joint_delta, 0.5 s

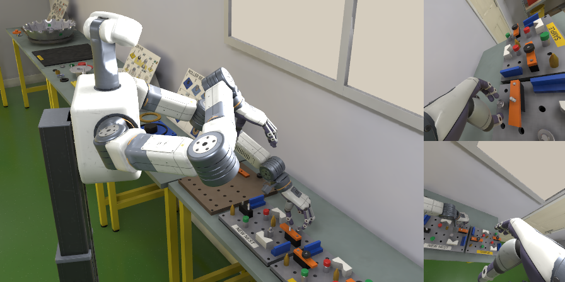R joints 108 50 -81 128 -103 93 -103, 461 -151 454, 0 0 -100, 100 0 0, 96, tips 15 -12 123, 21 106 124, 4 106 125, -13 107 122, -28 104 102. L joints 66 9 -99 52 63 -27 21, 671 -25 46, 4 -3 -100, -79 61 -5, 33, tips 15 -23 124, 24 -71 125, 6 -71 125, -10 -40 66, -21 -39 60. Torso joints 888. Base. Camera 133 -1459 1126, 14 88 -44, 99 -16 -1

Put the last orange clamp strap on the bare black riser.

R499501500500499499499500 L510699524755278387804502t500502500i500499500m500499500r500500499l500500500 B500500500
